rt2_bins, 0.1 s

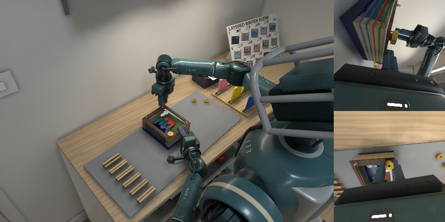R 601 -133 915, 0 0 -100, 11 -99 0, 23. L 444 -74 895, 85 -52 -5, 5 -3 100, 0. Base. Camera 9 515 1694, 48 -55 -69, -73 -68 3

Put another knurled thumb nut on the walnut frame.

0 128 128 128 128 128 128 255 128 128 128 128 128 128 254 128 128 128
